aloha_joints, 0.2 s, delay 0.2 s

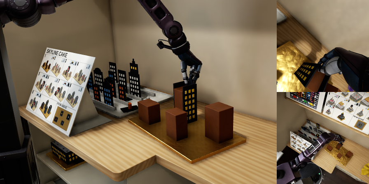R joints -25 113 -75 77 17 12 151, 89 -686 152, -26 20 -94, 25 -93 -27, 1, tips 12 33 105, 21 46 106, 5 46 105, -8 35 49, -18 35 45. Torso joints 772. Base. Camera -951 -287 486, 93 -19 -31, -22 -97 -8
[-0.429, 1.973, -1.300, 1.337, 0.302, 0.209, 2.644, 0.01, 0.012, 0.033, 0.105, 0.021, 0.046, 0.106, 0.005, 0.046, 0.105, -0.008, 0.035, 0.049, -0.018, 0.035, 0.045, 0.772, 0.000, 0.000, 0.000]

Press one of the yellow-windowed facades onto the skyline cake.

[-0.423, 1.974, -1.305, 1.348, 0.303, 0.204, 2.640, 0.04, 0.012, 0.032, 0.105, 0.020, 0.049, 0.106, 0.006, 0.049, 0.105, -0.008, 0.034, 0.050, -0.018, 0.035, 0.044, 0.772, 0.000, 0.000, 0.000]
